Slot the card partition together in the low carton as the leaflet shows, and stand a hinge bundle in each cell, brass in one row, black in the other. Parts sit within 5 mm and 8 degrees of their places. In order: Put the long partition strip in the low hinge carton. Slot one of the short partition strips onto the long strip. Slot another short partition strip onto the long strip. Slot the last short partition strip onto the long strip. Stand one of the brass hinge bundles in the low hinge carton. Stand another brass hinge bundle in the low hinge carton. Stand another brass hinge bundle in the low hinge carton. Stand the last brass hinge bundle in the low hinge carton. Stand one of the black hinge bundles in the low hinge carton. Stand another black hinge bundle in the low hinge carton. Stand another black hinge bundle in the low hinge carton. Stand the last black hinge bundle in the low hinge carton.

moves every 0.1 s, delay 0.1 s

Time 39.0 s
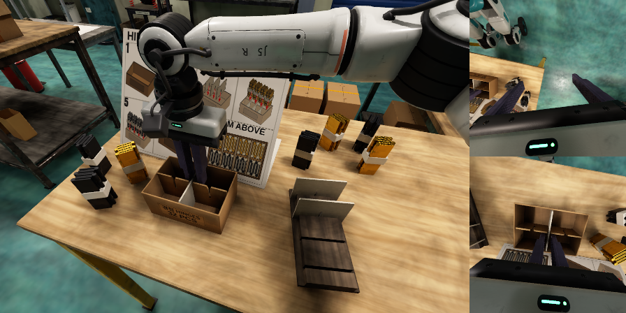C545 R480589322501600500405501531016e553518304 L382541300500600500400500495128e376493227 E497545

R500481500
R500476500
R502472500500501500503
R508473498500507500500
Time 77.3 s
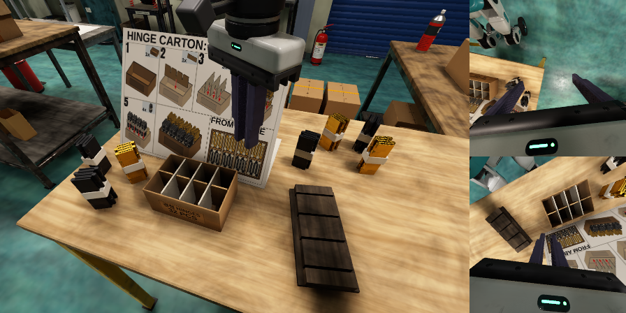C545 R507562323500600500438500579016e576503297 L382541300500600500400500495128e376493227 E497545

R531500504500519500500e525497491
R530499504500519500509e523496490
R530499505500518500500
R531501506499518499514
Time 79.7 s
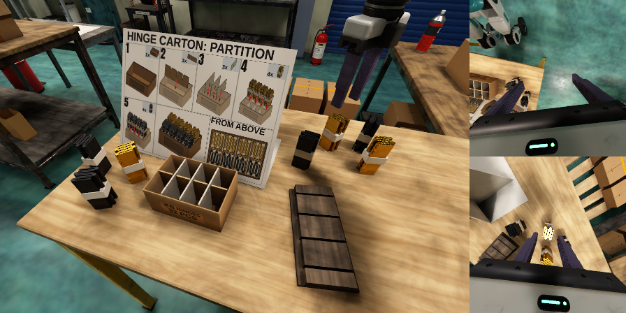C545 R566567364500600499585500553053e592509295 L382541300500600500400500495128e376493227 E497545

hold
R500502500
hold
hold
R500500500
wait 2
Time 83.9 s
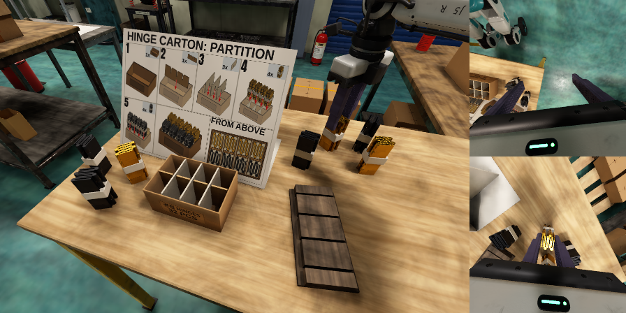C545 R566584364500600500588500548032e596515295 L382541300500600500400500495128e376493227 E497545

R499483500500503500500
R499479501500509500500
R499476501500515500500
R499475500501517500500
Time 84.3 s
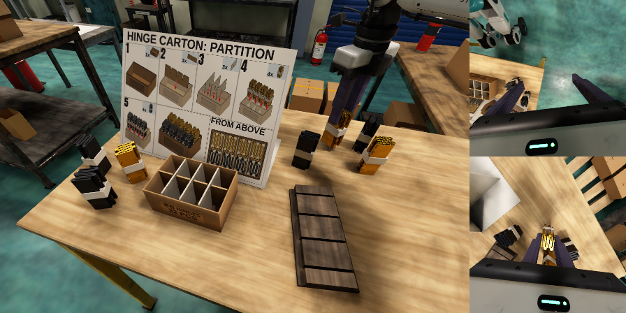C545 R566578364500600499591500542032e595513294 L382541300500600500400500495128e376493227 E497545

R500476499501518500500
R501476500500518500500
R500477500500518500500
R499478500501518500500
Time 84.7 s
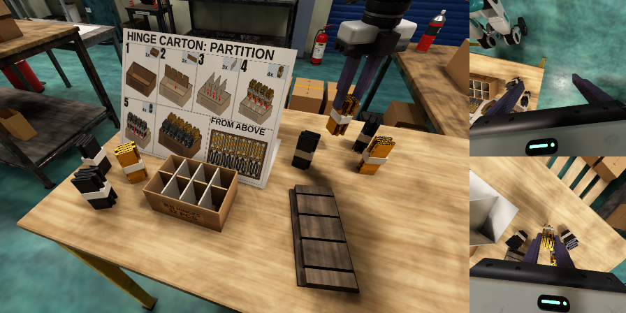C545 R566568364500600499599500516032e593509294 L382541300500600500400500495128e376493227 E497545

R500478500500518500500
R501478500500518500500
R500479500500517500500
R499481500500515500500
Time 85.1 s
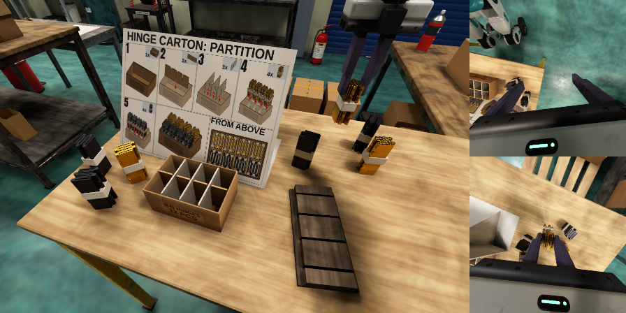C545 R566560364499600500599501488032e590505294 L382541300500600500400500495128e376493227 E497545

R499484499500512500500
R499487499500509499500
R499490499500507500500
R499494500
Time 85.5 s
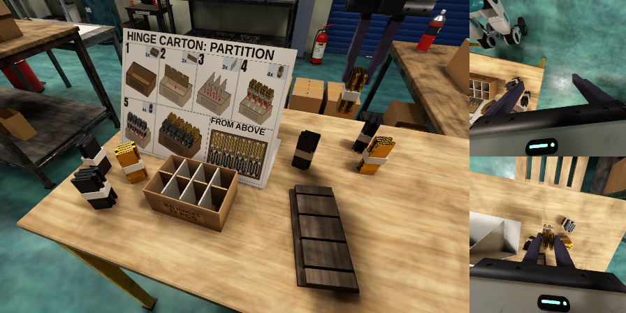C545 R566553364500600500595500469032e587503294 L382541300500600500400500495128e376493227 E497545

hold
hold
R500498499
hold
hold
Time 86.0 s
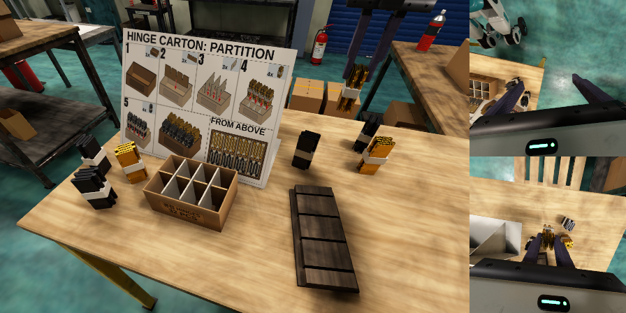C545 R566552364499600500594501467032e586503294 L382541300500600500400500495128e376493227 E497545

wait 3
R498497495
R495497490
R493498484
R491498479
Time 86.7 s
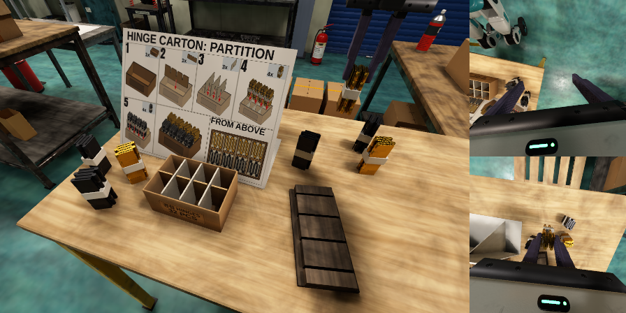C545 R565552362499600500594500467032e588502293 L382541300500600500400500495128e376493227 E497545

R488498474500500500500e517490485
R485497470
R484498468
R484498468
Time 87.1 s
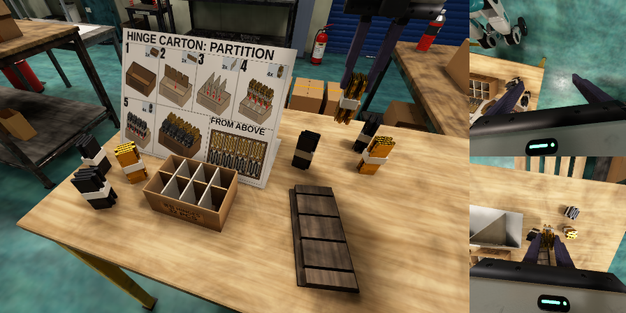C545 R560552352500600500594500467032e596498286 L382541300500600500400500495128e376493227 E497545

R484499469
R483498469
R481499470
R479499472
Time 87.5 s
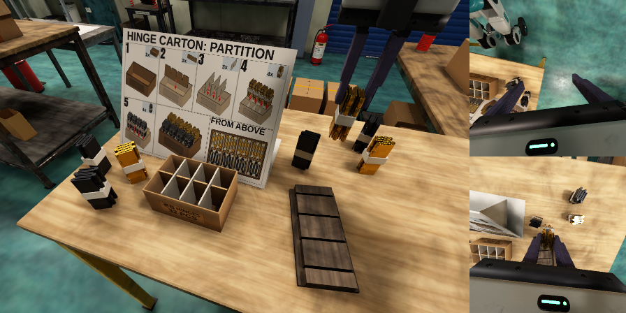C545 R553552338500600500594500467032e602496281 L382541300500600500400500495128e376493227 E497545

R475499475
R471498478
R469498481e486489502
R467498483500500500500e482489504
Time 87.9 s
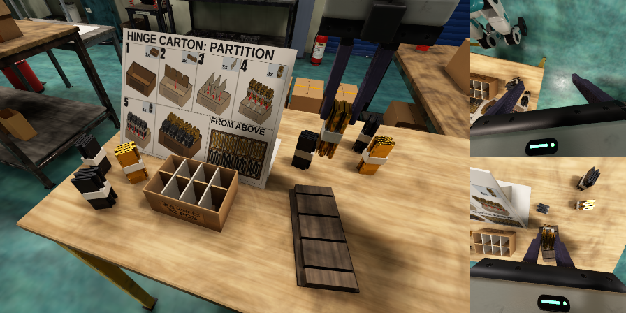C545 R542553327500600500594500467032e601494280 L381541300500600500400500495128e376493227 E497545

R466499487e479491506
R465500491e476492508
R466499496e474493509
R466499498e473495510
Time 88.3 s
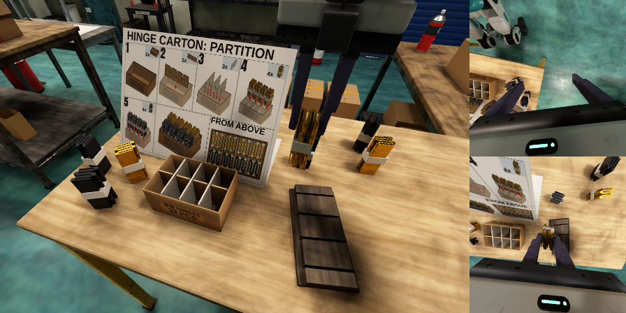C545 R528553321500600500594500467032e592490283 L382541300500600500400500495128e376493227 E497545

R465499500e471496509
R465500500e470497509
R466500500e470498508
R466500500e470499507
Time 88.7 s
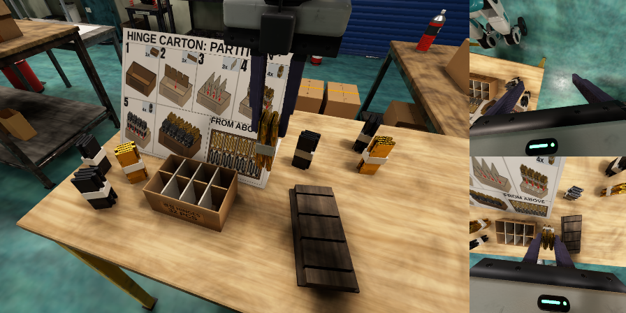C545 R512554320500600500594500467032e579488287 L382541300500600500400500495128e376493227 E497545

R467502500e470500506
R470505500
R479511500
R489515500
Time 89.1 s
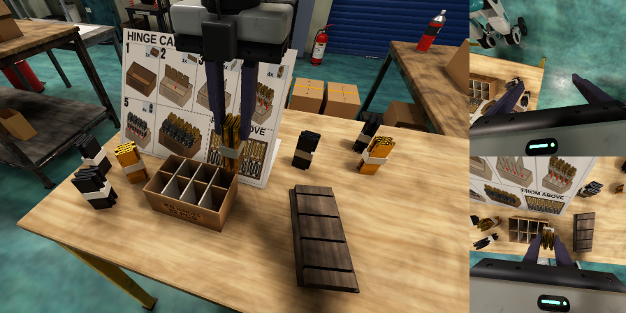C545 R498556321500600500594500466032e567489290 L382541300500600500400500495128e376493227 E497545

R496515500
R499511499
hold
R500499500
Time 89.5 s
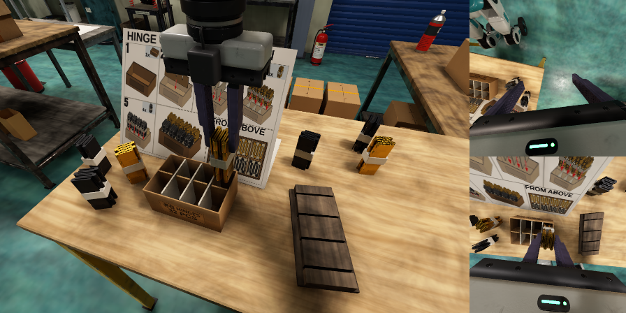C545 R495563320500600500594500467032e564491292 L382541300500600500400500495128e376493227 E497545

hold
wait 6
R500499500
R500500500
R500501500
